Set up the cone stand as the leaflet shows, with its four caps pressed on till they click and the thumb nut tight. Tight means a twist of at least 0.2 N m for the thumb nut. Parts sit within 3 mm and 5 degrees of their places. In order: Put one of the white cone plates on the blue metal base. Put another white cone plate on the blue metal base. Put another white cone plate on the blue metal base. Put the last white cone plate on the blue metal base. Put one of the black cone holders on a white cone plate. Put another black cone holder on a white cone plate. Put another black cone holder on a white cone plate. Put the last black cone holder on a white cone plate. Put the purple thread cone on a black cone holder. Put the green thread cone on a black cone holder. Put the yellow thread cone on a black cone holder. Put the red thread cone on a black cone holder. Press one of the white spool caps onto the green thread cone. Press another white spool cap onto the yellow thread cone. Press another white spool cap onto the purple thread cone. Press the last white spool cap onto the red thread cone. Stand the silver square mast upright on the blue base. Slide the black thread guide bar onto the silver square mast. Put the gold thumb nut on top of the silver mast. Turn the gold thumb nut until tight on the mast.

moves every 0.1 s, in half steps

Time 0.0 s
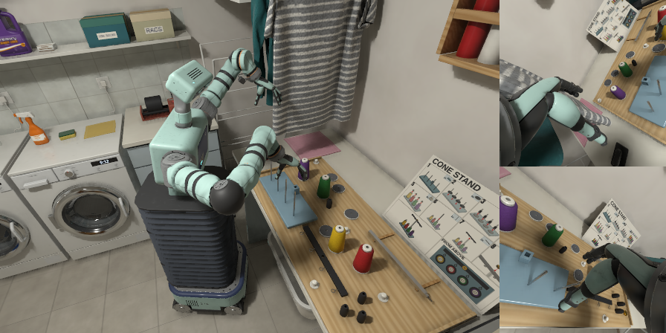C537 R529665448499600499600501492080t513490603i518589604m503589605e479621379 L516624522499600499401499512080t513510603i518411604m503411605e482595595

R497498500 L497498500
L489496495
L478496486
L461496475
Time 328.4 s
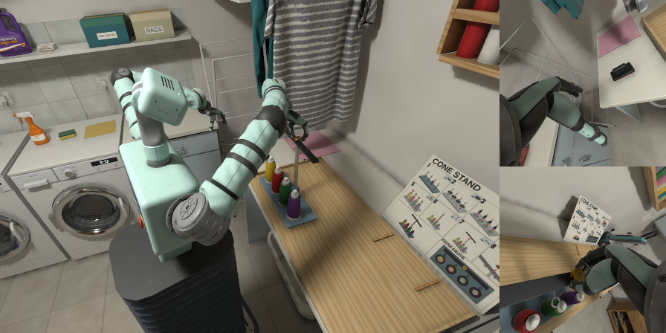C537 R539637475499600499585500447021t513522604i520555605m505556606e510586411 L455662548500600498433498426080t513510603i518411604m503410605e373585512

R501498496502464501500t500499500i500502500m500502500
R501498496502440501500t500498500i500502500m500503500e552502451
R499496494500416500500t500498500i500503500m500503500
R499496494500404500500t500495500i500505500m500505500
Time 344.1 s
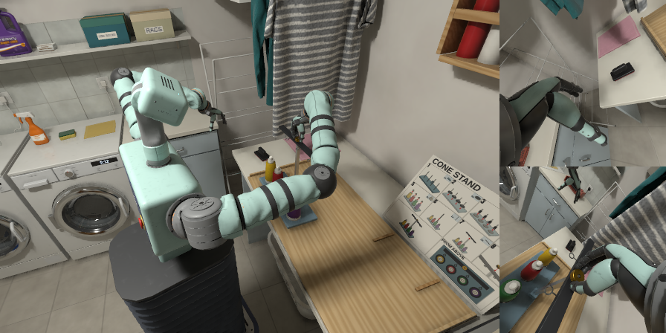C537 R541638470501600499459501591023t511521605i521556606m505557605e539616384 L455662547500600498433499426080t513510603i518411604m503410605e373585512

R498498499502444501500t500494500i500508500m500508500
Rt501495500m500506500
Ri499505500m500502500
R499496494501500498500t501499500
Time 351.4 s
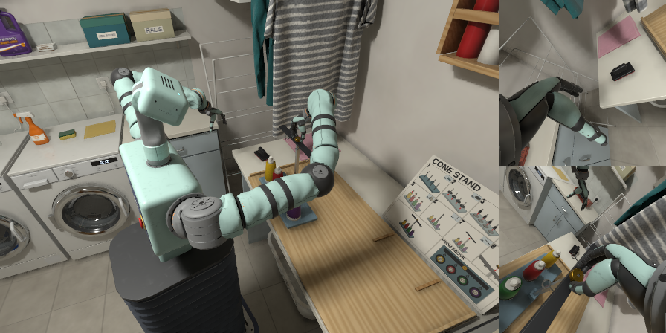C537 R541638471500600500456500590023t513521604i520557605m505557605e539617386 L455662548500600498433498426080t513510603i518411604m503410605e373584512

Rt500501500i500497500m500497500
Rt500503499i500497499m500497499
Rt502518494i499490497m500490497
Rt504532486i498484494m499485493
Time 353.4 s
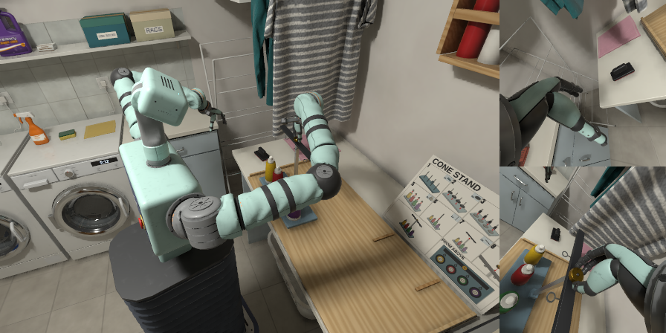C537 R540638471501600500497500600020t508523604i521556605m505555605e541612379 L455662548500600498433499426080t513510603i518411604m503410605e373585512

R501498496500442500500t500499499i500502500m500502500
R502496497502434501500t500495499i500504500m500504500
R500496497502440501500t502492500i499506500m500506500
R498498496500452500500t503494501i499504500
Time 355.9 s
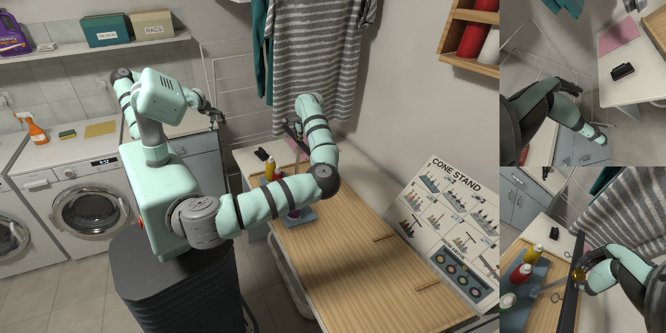C537 R541638471501600500504500600015t506527603i522552604m505557605e541612379 L454662548500600498433499426080t513510603i518411604m503410605e373585513

Rt513527487i496488495m500482492
Rt511522491i497490496m500486494
R496496495500498500500t504509498i498496499m500494498
R490496493500492500500t499500500i501500500m499500500
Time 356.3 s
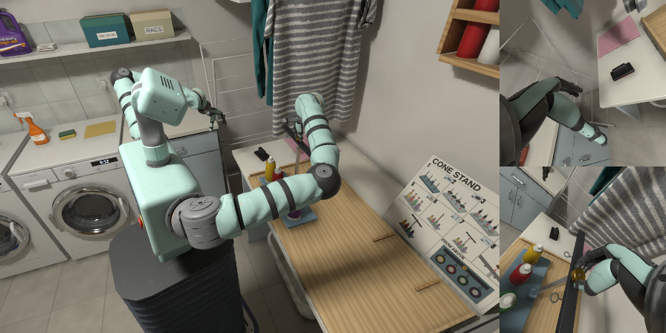C537 R541638471501600500503500600016t507526603i522552604m505557605e541612379 L455662548500600498433499426080t513510603i518411604m503410605e373585513

R492496494500476500500t499499500i500501500m499501500
R496496495500456500500t500499500i500502500m500502500
R498496496500440500500t500499500i500502500m500503500
R498496499500432500500t501495500i500505500m500505500
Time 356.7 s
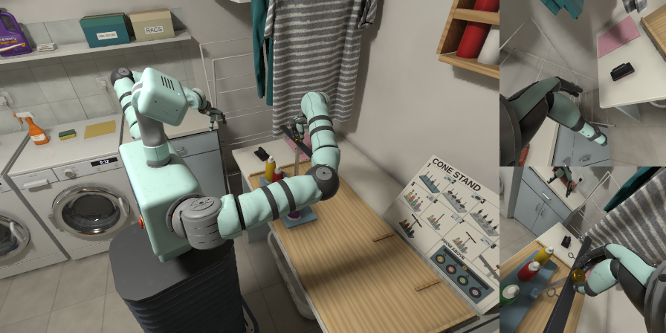C537 R540637470501600500472500596021t506523604i522555605m505559605e540616382 L455662547500600498433499426080t513510603i518411604m503410605e373585512

R498498499500440500500t504492500i499507500m500506500
R500498497500456500500t505493501i498506501m500503500
R500498497500476500500t505497501m501500500
R498496496500492500500m501498500
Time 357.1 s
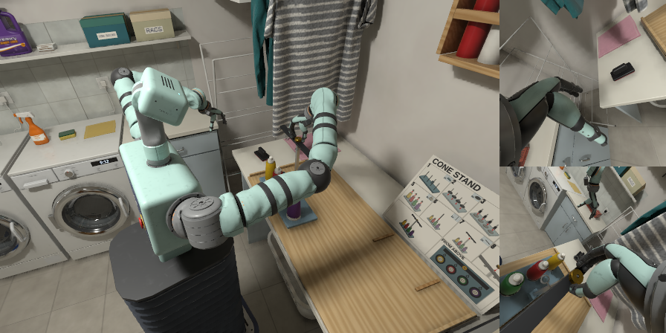C537 R541638471500600500441500581034t511516604i521562605m505564605e537617390 L455662548500600498433498426080t513510603i518411604m503410605e373584512

Ri499500500
hold
hold
Rt501504500i500497500m500497500
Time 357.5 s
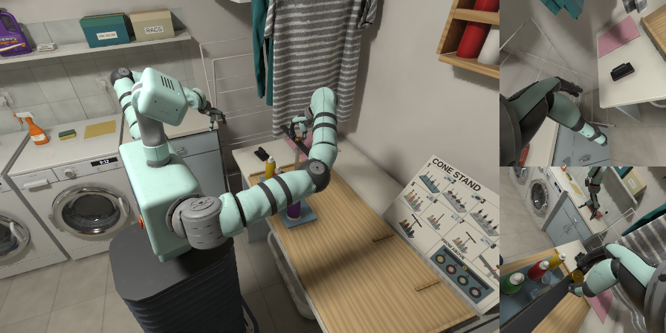C537 R541637471500600500440500580033t512516605i520562605m506562605e537616390 L455662547500600498433499426080t513510603i518411604m503410605e373584512

Rt501509500i500491500m500491500
Rt501504500i500497500m500497500
Rt501516495i499492498m499492497
Rt500500499i500499500m500496500
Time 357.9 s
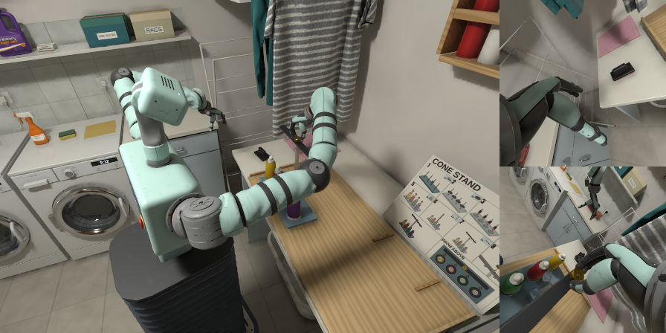C537 R541637471500600500441500580021t513523604i520557605m505557605e537616390 L455662548500600498433498426080t513510603i518411604m503410605e373584512

Rt500508498i499495499m500495499
Rt502521493i498488497m500489496
Rt504533486i498483494m499485493
R500498497500502500500t503527489i498487495m499488494
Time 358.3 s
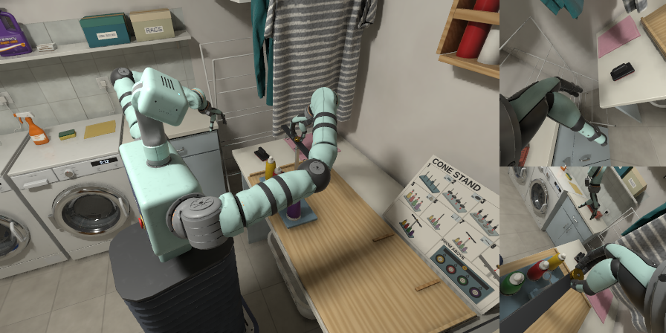C537 R541638471500600500441500580018t513524604i520555605m505555605e537616390 L455662548500600498433498426080t513510603i518411604m503410605e373584512

R504498498500514500500t503527489i498486495m499487494
R510496500500528500500t504530486i497485494m500485493
R508496499500542500500t506533484i497483494m500483492
R501498498500554500500t508535482i497482493m499482491
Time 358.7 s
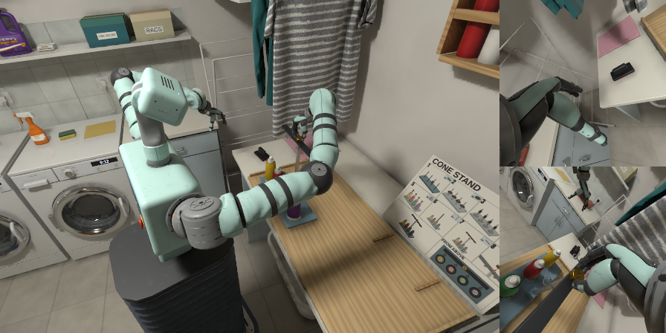C537 R542638471500600500458500591017t509525604i520554605m507555605e538616386 L455662548500600498433498426080t513510603i518411604m503410605e373584512

R500498497501558498500t509534483
R501496496501554498500t511533484i498484494m498483492
R501496496502534501500t513530486i497485494m500485493
Rt514528488m500486494
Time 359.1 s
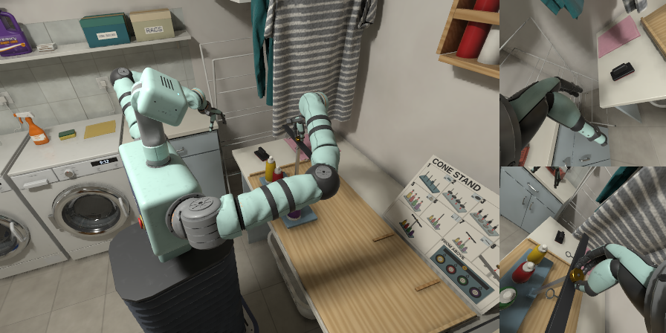C537 R541638471500600500493500600015t505526603i522553605m505554605e540614380 L455662548500600498433499426080t513510603i518411604m503410605e373585512

R501496498500502500500t514527488i496486495m500487494
Rt515526489i496487495
Rt515525490m500488495
Rt515524490m499489495
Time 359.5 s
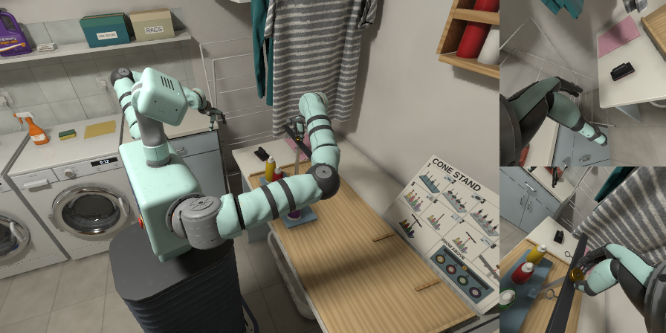C537 R541638471500600500493500600016t508525603i521555605m506554605e540614380 L455662548500600498433498426080t513510603i518411604m503410605e373585512

R498496496t510518494i498490497m499492497
R492496494t500506498i500497499m500497499e500492493
R490496493t496500500i501500500m501500500
Rt497500500i500501500m501501500
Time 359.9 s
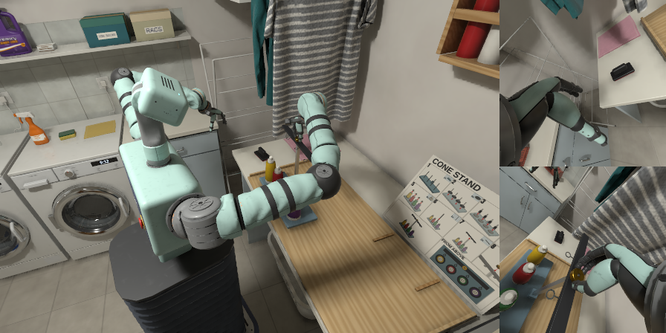C537 R540638471500600500493500600019t509523604i521555605m505555605e541612379 L455662548500600498433498426080t513510603i518411604m503410605e373585512

R496494495t498500499i500502500m500501499
R498488496t499499499i500503500m500502499
R500480497t501494500i500507500m500506500
R499468494t503490500i499509500m500510500
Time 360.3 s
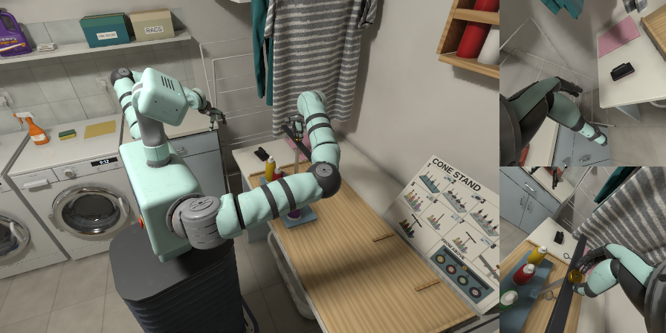C537 R540636471500600500494500600025t507521603i521559605m506558604e540611379 L455662548500600498433498426080t513510603i518411604m503410605e373584512

R498458486t504492501i499506500m500507501
R498464464t504496500m500503500
R499474440
R498484424t502500500
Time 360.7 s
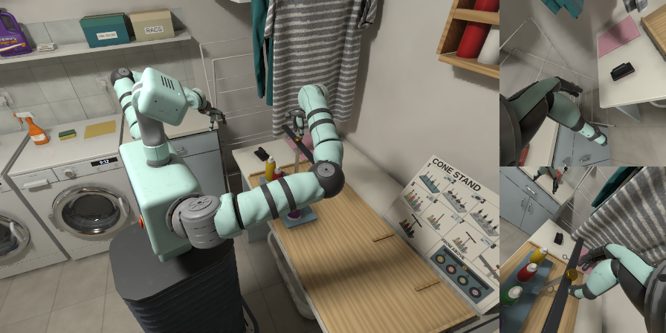C537 R540629464501600500494500600038t512514604i520564605m506565605e541607373 L455662548500600498433498426080t513510603i518411604m503410605e373584512

R495488418
R495490410
R497490404
R497492402
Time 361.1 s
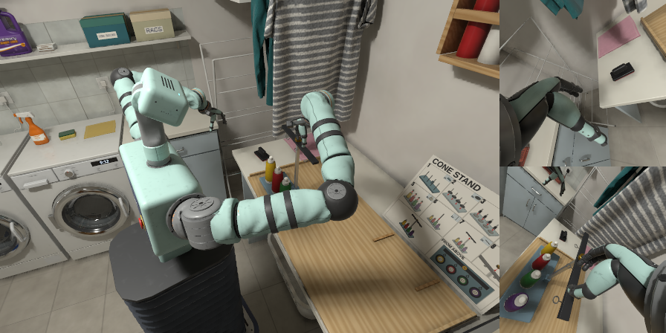C537 R539627445501600501494499600038t513514604i520564605m506565605e543607355 L455662547500600498433499426080t513510603i518411604m503410605e373585512

R497492402
R496492399
R496494399
R495496403
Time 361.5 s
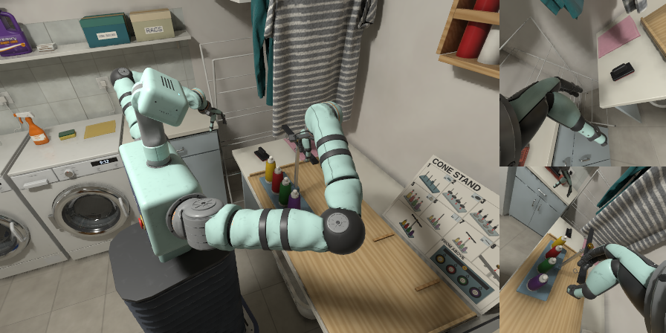C537 R538625423501600501494499600038t513514604i520564605m506565605e538607333 L455662547500600498433499426080t513510603i518411604m503410605e373585512

R497496412
R498496430
R499496453
R499498477
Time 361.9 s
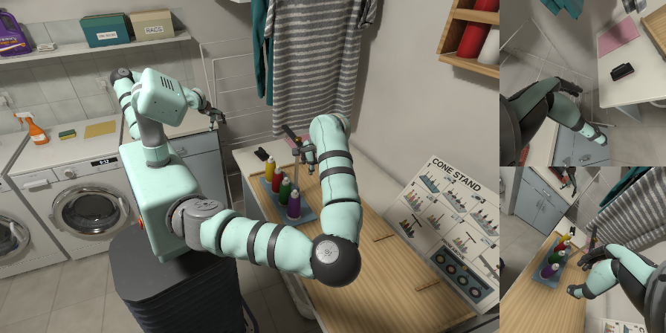C537 R538625409501600501494499600038t513514604i520564605m506565605e531606319 L455662547500600498433499426080t513510603i518411604m503410605e373585513

hold
R498498499
hold
hold
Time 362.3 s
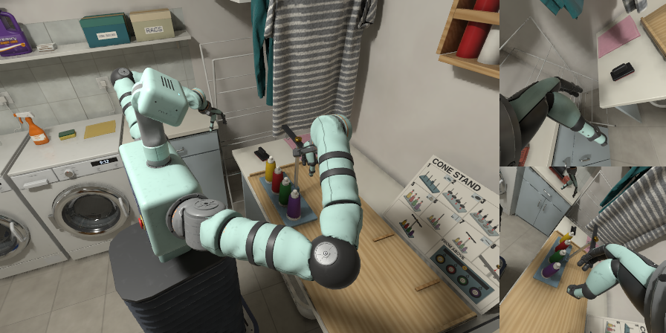C537 R538625408500600500494500600038t513514604i520564605m506565605e531606319 L455662548500600498433498426080t513510603i518411604m503410605e373585513

hold
hold
hold
hold
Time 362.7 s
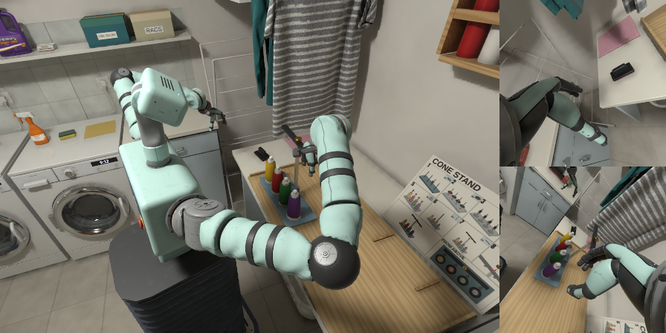C537 R538625407500600500494500600038t513514604i520564605m506565605e531606319 L455662547500600498433499426080t513510603i518411604m503410605e373585513

hold
hold
hold
hold
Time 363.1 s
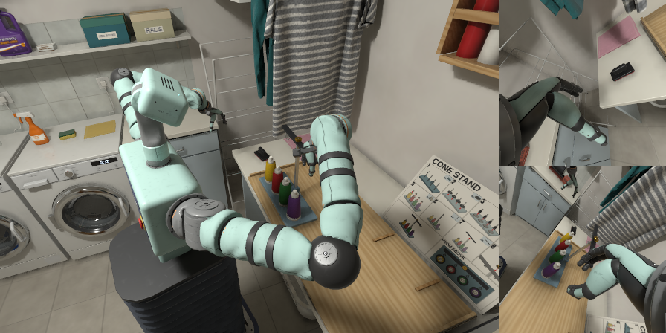C537 R538625408500600500494500600038t513514604i520564605m506565605e531606319 L455662547500600498433499426080t513510603i518411604m503410605e373585513

done
